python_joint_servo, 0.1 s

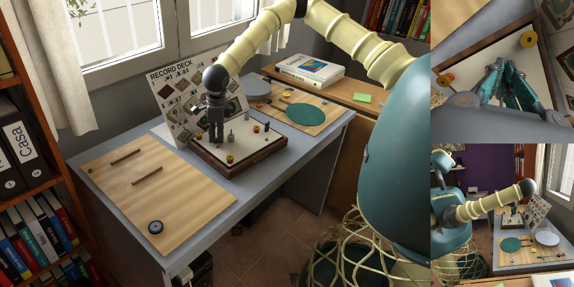R joints 114 33 63 111 -76 -71 55, 677 -63 76, 0 0 -100, 27 -96 0, 7. Torso joints 480. Base. Camera 383 780 734, 26 -75 -61, -95 -33 -1
arm.servo_j([1.986, 0.583, 1.096, 1.937, -1.321, -1.239, 0.955])
arm.gripper.move(0.007)
torso.move(0.480)
base.move(0.000, 0.000, 0.000)

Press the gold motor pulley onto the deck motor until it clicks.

arm.servo_j([1.978, 0.579, 1.091, 1.932, -1.327, -1.233, 0.956])
arm.gripper.move(0.000)
